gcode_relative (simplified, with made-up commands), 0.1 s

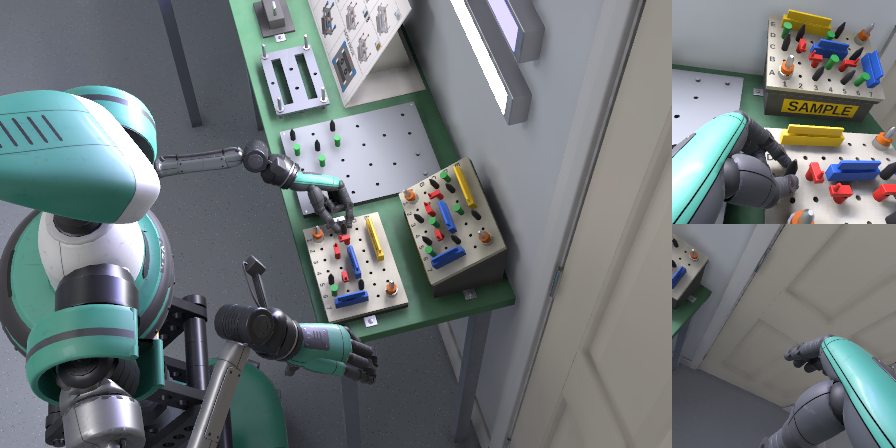R 350 -225 341, 0 0 -100, 100 0 0, 96, tips 15 -12 123, 21 106 124, 4 106 125, -13 107 122, -28 104 102. L 418 223 25, 24 -71 -66, -95 -30 -3, 0, tips 15 -38 125, 16 -63 126, 7 -43 69, -10 -41 61, -22 -40 55. Base. Camera 336 -831 1652, 4 55 -84, 99 -14 -4

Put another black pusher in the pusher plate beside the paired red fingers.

T2 G91 G1 X2.1 Y0.2 Z1.8 A0.0 B0.0 C0.0 S3.8
T2 M100 (index) 0.1 -2.0 0.1
